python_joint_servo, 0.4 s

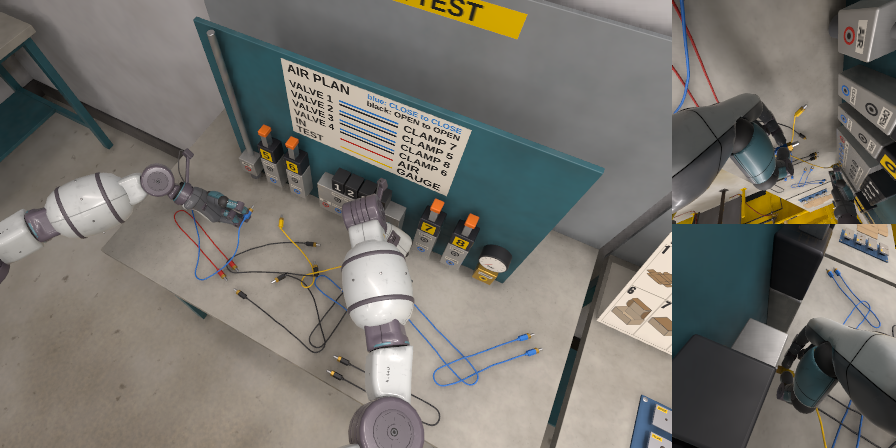R joints 111 26 -79 64 58 -93 132, 968 -187 868, 22 34 -91, 0 -94 -35, 0, tips 22 45 133, 28 71 136, 9 56 79. L joints 102 54 -78 86 123 -54 117, 838 172 921, 21 -98 -3, 0 -3 100, 0, tips 25 -43 133, 27 -69 136, 9 -55 79. Torso joints 376. Base. Camera 468 -347 1949, 40 25 -88, 49 -87 -3
right.servo_j([1.931, 0.449, -1.372, 1.111, 1.016, -1.627, 2.304])
right.gripper.move(0.000)
right.move_thumb(0.022, 0.045, 0.133)
right.move_index(0.028, 0.071, 0.136)
right.move_middle(0.009, 0.056, 0.079)
left.servo_j([1.780, 0.946, -1.355, 1.507, 2.146, -0.944, 2.046])
left.gripper.move(0.000)
left.move_thumb(0.025, -0.043, 0.133)
left.move_index(0.027, -0.069, 0.136)
left.move_middle(0.009, -0.055, 0.079)
torso.move(0.376)
base.move(0.000, 0.000, 0.000)

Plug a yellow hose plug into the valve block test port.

right.servo_j([1.929, 0.448, -1.372, 1.111, 0.999, -1.612, 2.320])
right.move_thumb(0.027, 0.063, 0.123)
right.move_index(0.031, 0.051, 0.124)
left.servo_j([1.780, 0.944, -1.355, 1.504, 2.146, -0.945, 2.045])
left.move_thumb(0.026, -0.047, 0.131)
left.move_index(0.028, -0.065, 0.134)
